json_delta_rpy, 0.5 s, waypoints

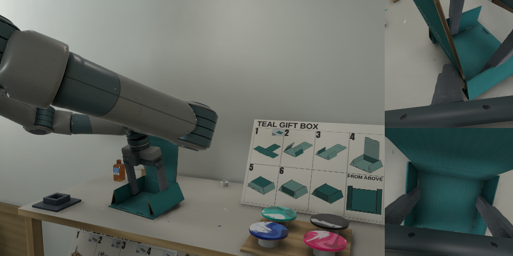R 600 44 37, 22 5 -97, 20 -98 0, 119. L 661 86 44, -14 -68 -72, -98 22 -1, 0. Base. Camera -81 -884 421, 68 72 -15, 73 -69 -1

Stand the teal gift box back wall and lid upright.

{"right": {"position": {"x": 1.4, "y": 1.5, "z": -10.0}, "rotation": {"roll": -0.3, "pitch": 0.9, "yaw": 0.2}, "grip": 0.94}, "left": {"position": {"x": -6.9, "y": -7.3, "z": 0.0}, "rotation": {"roll": -0.6, "pitch": 0.9, "yaw": -0.8}}, "base": {"forward": -0.1, "left": 0.0, "turn_left": 0.0}}
